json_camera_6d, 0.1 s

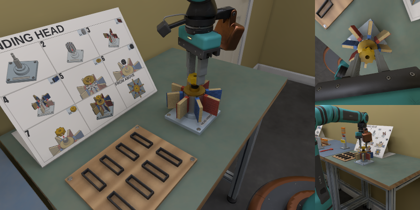R 100 -75 559, 4 81 59, -42 -52 74, 36. Camera 408, -4 -81 -59
{"arm": {"position": [0.100, -0.075, 0.559], "rotation": [-0.905, 0.282, -0.319, -0.423, -0.518, 0.743], "gripper": 0.036}}

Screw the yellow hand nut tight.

{"arm": {"position": [0.100, -0.075, 0.559], "rotation": [-0.913, 0.271, -0.305, -0.405, -0.522, 0.750], "gripper": 0.056}}
